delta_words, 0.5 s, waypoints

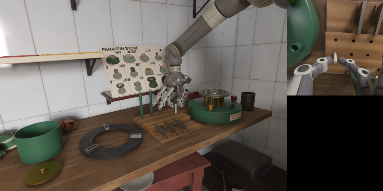R 157 273 824, 0 100 0, -88 0 -48, 15, tips 0 -20 176, 30 125 157, 0 18 178, -30 125 157. Base. Camera 355, -2 25 97, 100 6 0

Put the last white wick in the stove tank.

R close 15t500507498i500496503m500490497r500498502
